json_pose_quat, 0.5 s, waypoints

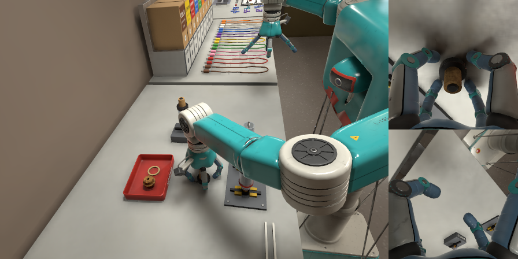R 323 -235 190, 0 0 -100, 4 100 0, 48, tips 0 -31 111, 97 0 108, 0 31 111, -95 0 110. L 528 245 13, 0 0 -100, 96 27 0, 54, tips 0 33 123, 33 0 123, 0 -34 123, -34 0 123. Base. Camera 425 689 564, 19 -76 -63, -98 -16 -10
{"right": {"position": [0.323, -0.235, 0.190], "rotation": [0.001, 0.018, 1.000, -0.001], "gripper": 0.048, "thumb": [0.000, -0.031, 0.111], "index": [0.097, 0.000, 0.108], "middle": [0.000, 0.031, 0.111], "ring": [-0.095, 0.000, 0.110]}, "left": {"position": [0.528, 0.245, 0.013], "rotation": [0.002, -0.606, -0.796, 0.000], "gripper": 0.054, "thumb": [0.000, 0.033, 0.123], "index": [0.033, 0.000, 0.123], "middle": [0.000, -0.034, 0.123], "ring": [-0.034, 0.000, 0.123]}, "base": [0.000, 0.000, 0.000]}

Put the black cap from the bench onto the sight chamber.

{"right": {"ring": [-0.097, 0.000, 0.108]}, "left": {"gripper": 0.019, "thumb": [0.000, 0.017, 0.121], "index": [0.015, 0.000, 0.120], "middle": [0.000, -0.014, 0.119], "ring": [-0.014, 0.000, 0.120]}}
